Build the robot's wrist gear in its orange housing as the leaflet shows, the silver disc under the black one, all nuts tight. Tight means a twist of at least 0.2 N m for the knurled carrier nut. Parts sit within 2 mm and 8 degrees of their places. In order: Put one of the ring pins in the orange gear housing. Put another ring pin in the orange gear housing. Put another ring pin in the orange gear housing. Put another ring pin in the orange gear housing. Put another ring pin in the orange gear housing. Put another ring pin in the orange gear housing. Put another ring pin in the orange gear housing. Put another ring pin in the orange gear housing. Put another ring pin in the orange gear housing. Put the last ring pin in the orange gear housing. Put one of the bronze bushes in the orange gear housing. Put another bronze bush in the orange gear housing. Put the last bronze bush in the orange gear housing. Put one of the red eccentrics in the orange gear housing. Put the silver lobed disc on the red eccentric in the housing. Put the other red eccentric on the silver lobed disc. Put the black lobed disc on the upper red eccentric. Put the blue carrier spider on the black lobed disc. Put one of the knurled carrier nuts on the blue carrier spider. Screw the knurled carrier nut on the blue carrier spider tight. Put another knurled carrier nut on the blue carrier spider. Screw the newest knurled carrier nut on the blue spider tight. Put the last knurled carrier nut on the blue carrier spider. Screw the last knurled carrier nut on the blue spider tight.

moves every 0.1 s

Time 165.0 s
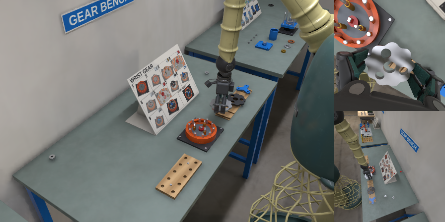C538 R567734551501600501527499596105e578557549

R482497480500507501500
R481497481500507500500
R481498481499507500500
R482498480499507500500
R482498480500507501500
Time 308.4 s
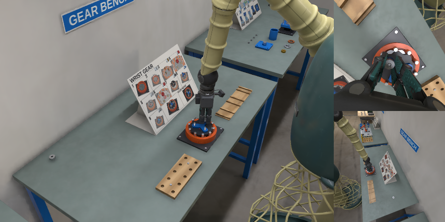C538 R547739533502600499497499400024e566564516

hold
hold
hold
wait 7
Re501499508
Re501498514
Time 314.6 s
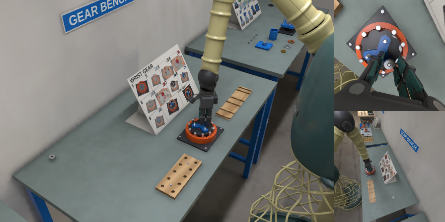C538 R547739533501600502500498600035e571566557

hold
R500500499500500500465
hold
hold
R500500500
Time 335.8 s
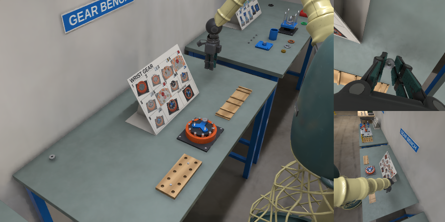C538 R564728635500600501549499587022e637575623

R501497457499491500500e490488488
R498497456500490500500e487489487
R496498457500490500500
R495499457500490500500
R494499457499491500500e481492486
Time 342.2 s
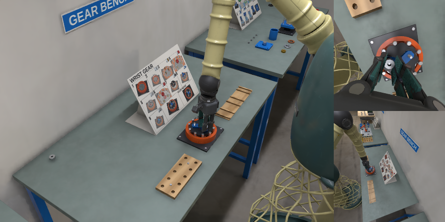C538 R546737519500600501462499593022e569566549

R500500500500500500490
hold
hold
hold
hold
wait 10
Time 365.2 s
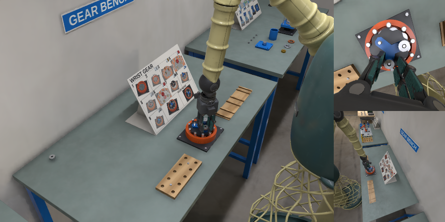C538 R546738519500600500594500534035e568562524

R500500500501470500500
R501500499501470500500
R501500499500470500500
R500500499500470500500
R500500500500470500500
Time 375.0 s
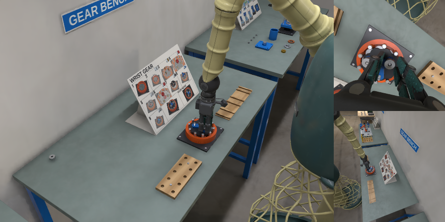C538 R546738519500600499469499405035e568562511

Re500499510
hold
Re500500505
hold
hold
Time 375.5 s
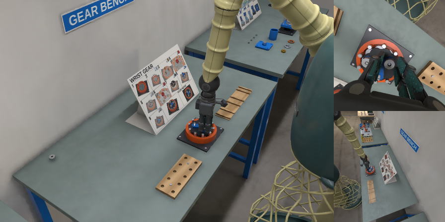C538 R546738519500600499469499405035e568562514

hold
R500500500500494500500
R500500500500482500500
R500500500500473500500
R500500500500470500500
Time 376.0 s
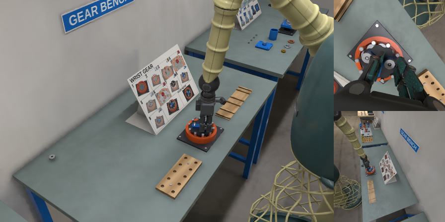C538 R546738519501600499498499400035e568562515

R501499499500469500500
R501499499500469500500
R500500500500470500500
R500500500500470500500
R500500500500470500500
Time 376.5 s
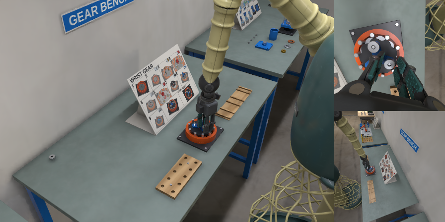C538 R546738519501600500554499416035e568562518

R500500499500470500500
R500500499500470500500
R500500500500470500500
R500500500500470500500
R500500500500469500500
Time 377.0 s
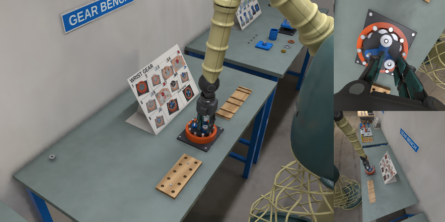C538 R546738519501600500591499459035e568562521

R501500500500470500500
R501500500500470500500
R500500500500470500500
R500499500500470500500
R500499499500470500500
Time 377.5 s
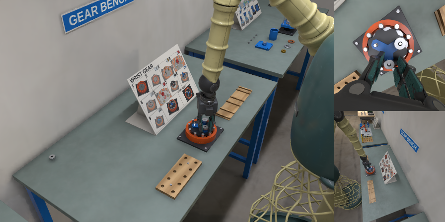C538 R546738519501600501599499515035e568562524

R500500499500470500500
R500500500500469500500
R499500500500470500500
R500500500500470500500
R500500499501470500500
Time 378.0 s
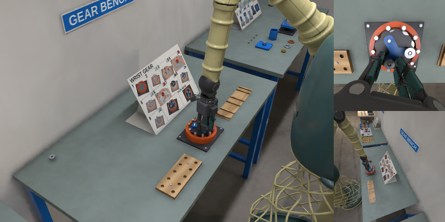C538 R546738519500600501574499567035e568562528

R500500499501470500500
R500500500500470500500
R500500501500470500500
R500500501500476500500
R501499500500488500500
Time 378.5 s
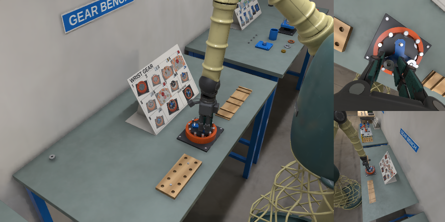C538 R546738519500600501532499595035e568563531

hold
R500500499500500500500
hold
hold
hold
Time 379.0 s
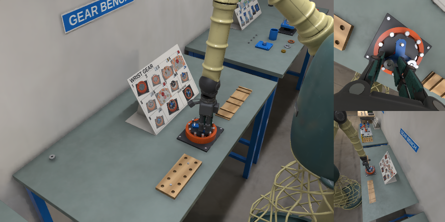C538 R546738519500600501531499595035e568563532

R500499499
hold
hold
hold
R500500500500500500465
hold
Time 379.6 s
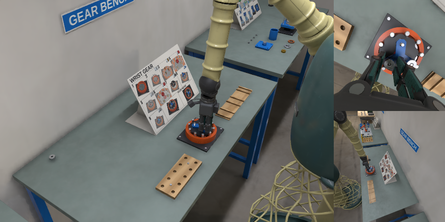C538 R546738519500600501531499595024e568563532

hold
hold
hold
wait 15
R500500500500506500500
R500500500500520500500
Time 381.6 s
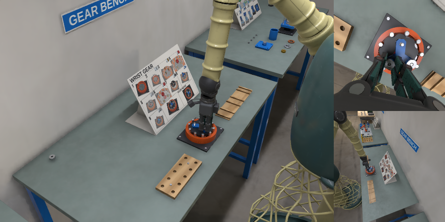C538 R546738519500600501535499594022e568563532

R500500500500531500500
R500500499500535500500
R500500499500535500500
R500500499500534500500
R500500500500533500500
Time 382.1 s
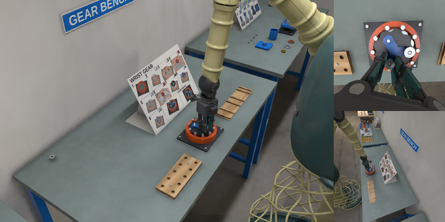C538 R546738519501600501583499556022e568562526

R501500500500533500500
R501500500500533500500
R500500500500532500500
R500500500500532500500
R500500500500533500500
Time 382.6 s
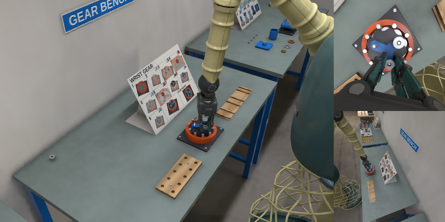C538 R546738519501600500600499496022e568562522

R500500500500533500500
R501500500500532500500
R501500500500532500500
R500500500501533500500
R500500500501532500500
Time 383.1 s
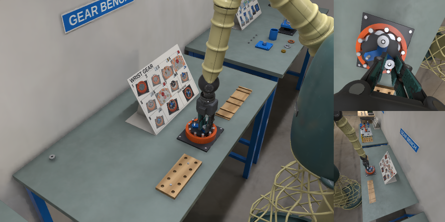C538 R546738519501600500579499438022e568562518

R500500500500532500500
R500499500500533500500
R500499500500533500500
R500499500500533500500
R500499500500533500500
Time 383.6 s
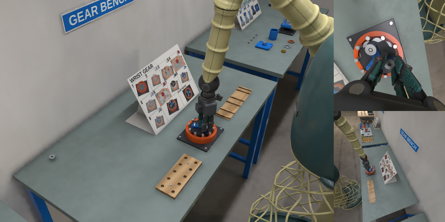C538 R546738519501600499527499404022e568562514

R500499500500534500500
R500499500500534500500
R500499500500533500500
R500499499500523500500
hold
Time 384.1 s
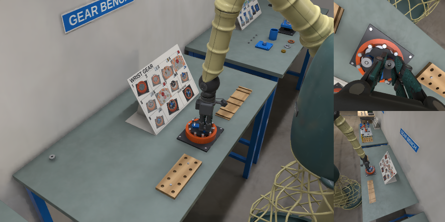C538 R546738519500600499470499405022e568563509

hold
R500500500500500500515
R500500500500500500513
hold
hold
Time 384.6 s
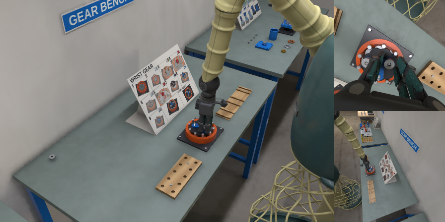C538 R546738519500600499469499405035e568563509

hold
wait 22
R500500500500493500500
R500500500500481500500
R500500500500472500500
R500500499500469500500
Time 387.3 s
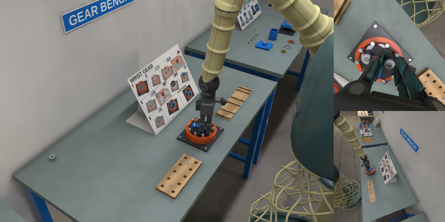C538 R546738519501600499493499400035e568563511

R501500499500470500500
R501499499500470500500
R500499500500469500500
R500500500500470500500
R500500500500470500500
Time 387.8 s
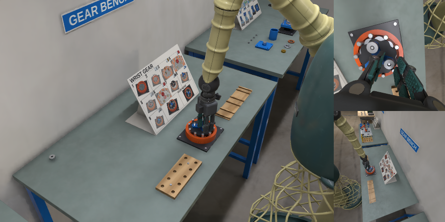C538 R546738519501600499549499413035e568562514

R500500500500470500500
R500500500500470500500
R500500500500470500500
R500500500500470500500
R500500500500470500500
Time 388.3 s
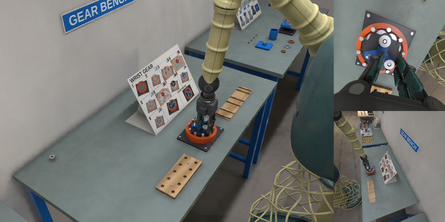C538 R546738519501600500589499454035e568562517

R500500500500470500500
R500500500500470500500
R500500499500470500500
R500499499500470500500
R501499500500470500500
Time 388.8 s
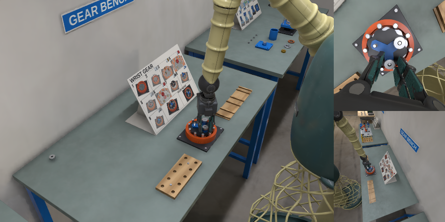C538 R546738519501600501599499510035e568562520

R501500500500469500500
R500500500500470500500
R500500500500470500500
R500500500501470500500
R500500500501470500500
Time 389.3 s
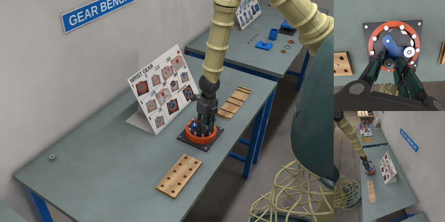C538 R546738519500600502577499564035e568562522

R500500499500470500500
R501500500500470500500
R501500500500470500500
R500500499500477500500
R499500499500489500500
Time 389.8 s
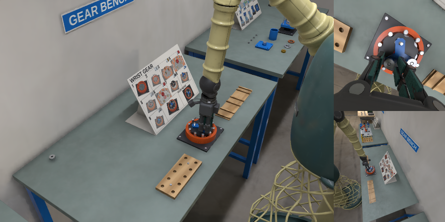C538 R546738519499600502533499594035e568562525

hold
hold
hold
R500499500
hold
hold
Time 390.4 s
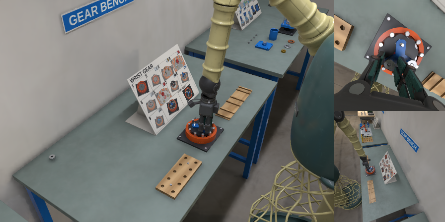C538 R546738519499600502531499595035e568562525

hold
R500500500500500500465
hold
hold
hold
hold
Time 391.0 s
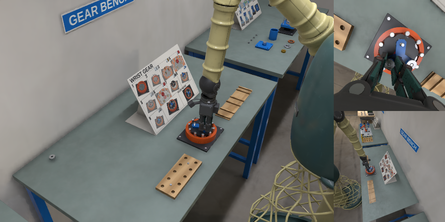C538 R546738519500600501531499595022e568562525

hold
hold
R500500500
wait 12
R500500500500508500500
R500500500500521500500
R500500500500530500500
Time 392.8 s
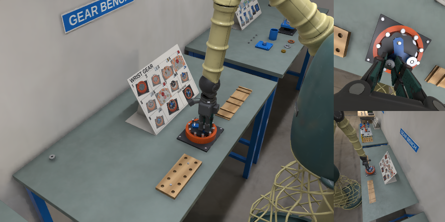C538 R546738519500600502550499586022e568562524

R500500500500533500500
R500500499500534500500
R500500499500533500500
R500500499500532500500
R501500500500532500500
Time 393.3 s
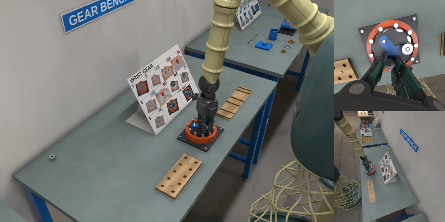C538 R546738519501600501592499540022e568562520

R501500500500532500500
R501500500500533500500
R501500500500533500500
R500500500500532500500
R500500500500532500500
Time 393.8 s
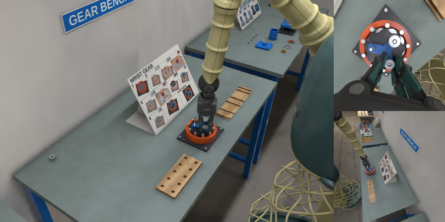C538 R546738519501600500598499479022e568562517

R500500500500533500500
R500500500500534500500
R500500500500533500500
R500500500500533500500
R500500500500534500500
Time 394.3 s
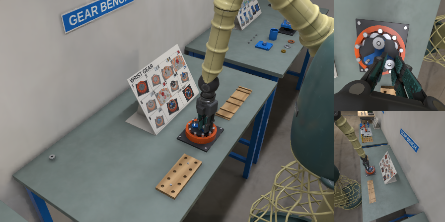C538 R546738519501600499565499424022e568563513

R501500500500534500500
R501500500500533500500
R500499499500533500500
R500499499500533500500
R500499499500534500500
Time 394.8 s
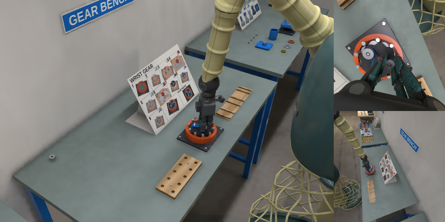C538 R546738519501600499507499400022e568563509

R500499499500535500500
R500499499500533500500
R500499499500520500500
R500499499500507500500
hold
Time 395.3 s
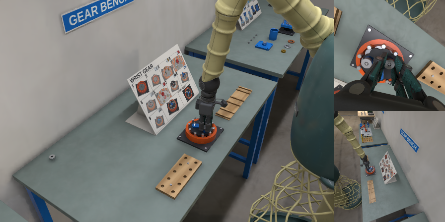C538 R546738519500600498468499405022e568563504

hold
R500500500500500500514
R500500500500500500513
hold
hold
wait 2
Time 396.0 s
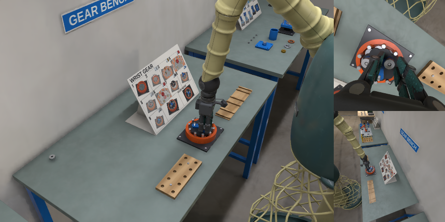C538 R546738519500600498468499405035e568564504

hold
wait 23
Re500499504
Re500499511
Re499498515
Re499498515
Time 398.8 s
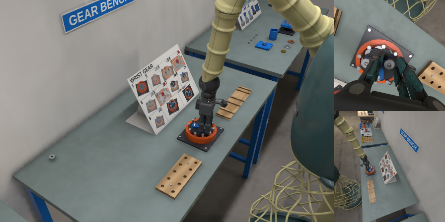C538 R546738519500600498468499405035e568563507

Re499499514
Re500499513
Re500499512
hold
Re500500507
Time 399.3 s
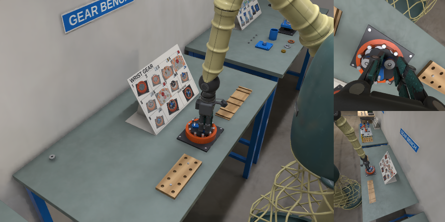C538 R546738519500600498468499405035e568563513

hold
hold
hold
R500500500500494500500
R500500500500482500500
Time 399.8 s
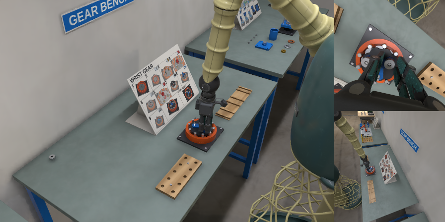C538 R546739519500600498475499403035e568563515

R500500500500473500500
R501500500500470500500
R501500499500470500500
R500499499500470500500
R500499500500469500500
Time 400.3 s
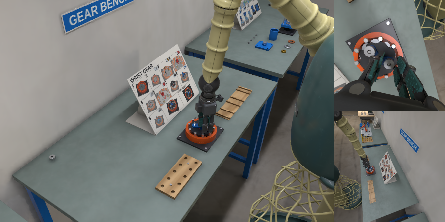C538 R546738519501600499532499405035e568562518

R500500500500469500500
R501500500500470500500
R500500499500470500500
R500500499500470500500
R500500500500470500500
